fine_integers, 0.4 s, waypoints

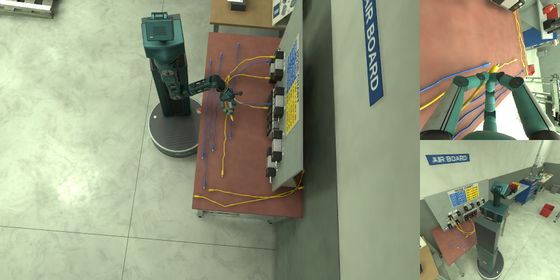R 253 348 135, 78 12 -62, 44 -81 40, 1, tips 0 -10 153, 5 3 152, -9 5 154. Base. Camera 1028 38 2122, -29 7 -95, 15 99 3
25295,34828,13497,25357,8926,12788,53,0,-996,15323,498,287,15151,-865,500,15367,0,0,0

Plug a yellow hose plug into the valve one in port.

21732,37985,14970,24752,12758,13498,0,0,-183,14922,-67,-34,14817,144,-48,14795,13,0,5
